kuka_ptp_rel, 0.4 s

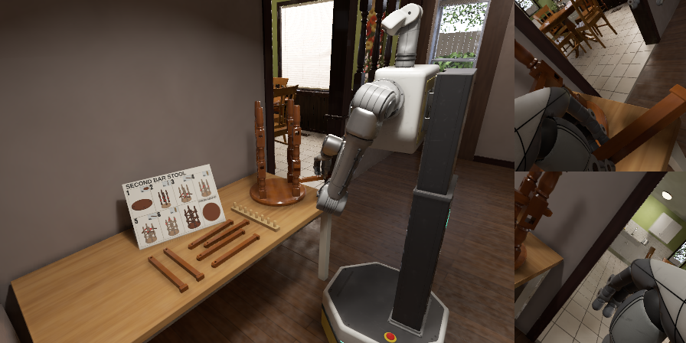R joints -29 71 -21 113 -37 -22 103, 425 -481 802, 34 -1 -94, 94 -3 34, 44, tips 14 21 134, 25 81 136, 6 81 135, -11 82 131. L joints 15 8 -67 116 -4 -83 35, 391 -111 780, 0 0 -100, -76 65 0, 14, tips 16 -35 134, 24 -66 135, 6 -66 135, -11 -65 131. Torso joints 742. Base. Camera -198 1210 1411, 56 -73 -39, -80 -60 -4

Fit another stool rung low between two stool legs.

R: PTP_REL {A1 0.19, A2 0.17, A3 -0.28, A4 0.16, A5 0.18, A6 -0.30, A7 -0.08}
R: GRIP(44.5)
L: PTP_REL {A1 5.79, A2 -7.12, A3 -0.87, A4 -7.96, A5 4.11, A6 1.26, A7 -1.89}
L: GRIP(0.5)
L: SET_thumb({thumb_x -1.0, thumb_y 0.0, thumb_z 0.0})
